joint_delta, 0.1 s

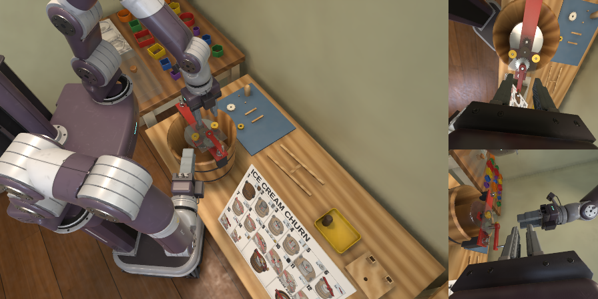R joints 13 28 47 102 -105 -91 93, 330 -28 387, -4 100 0, 0 0 100, 17. L joints -14 8 16 120 0 36 -39, 357 115 375, 0 0 -100, 79 61 0, 42. Torso joints 826. Base. Camera 508 -413 1078, -11 51 -86, 99 8 -8

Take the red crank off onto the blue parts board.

R500501500499500500501500 L498538535498500429502500 B500500500
